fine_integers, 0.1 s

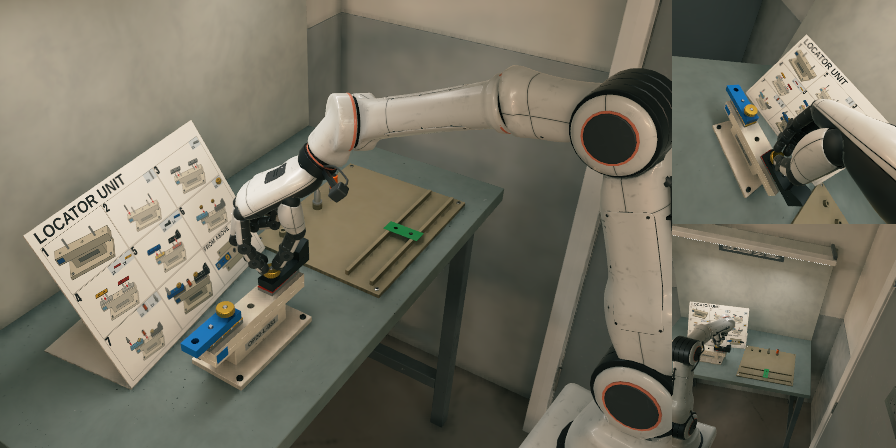R 657 104 132, 0 0 -100, 79 61 0, 5, tips 22 55 174, 33 79 176, 9 83 177, -14 57 88, -30 57 79. Camera -33 748 882, 52 -62 -58, -76 -65 0
65659,10362,13243,13795,28219,24,482,2166,5496,17405,3260,7871,17608,850,8345,17749,-1366,5684,8828,-2962,5660,7949

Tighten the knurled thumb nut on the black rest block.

65598,10427,12762,15013,27596,12,0,2466,7996,16405,3060,6671,17208,791,6878,17010,-1366,5784,8428,-2962,5760,7649
